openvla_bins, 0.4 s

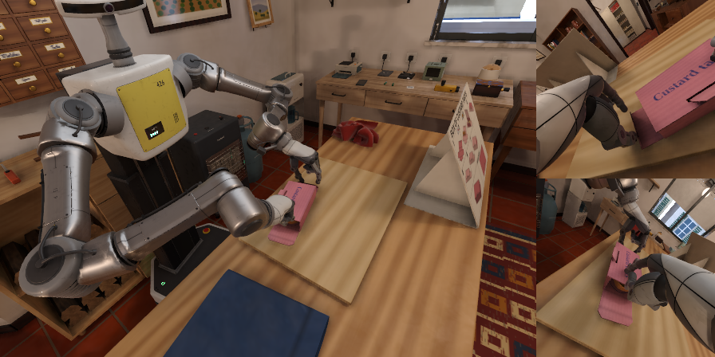R 32 132 694, 18 69 70, 55 -66 51, 0, tips 27 85 102, 31 119 131, 5 44 70, -11 41 63. L 142 6 861, 29 82 50, -85 -2 53, 25, tips 14 -22 134, 16 -81 135, 6 -47 80, -11 -44 72. Base. Camera 581, -8 -79 -61

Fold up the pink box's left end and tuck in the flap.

128 128 128 128 128 128 0 128 128 128 128 128 128 128 128 128 128 128 128 129 121 129 121 137 116 64 128 129 128 128 128 128 128 128 128 128 128 128 128 128 128
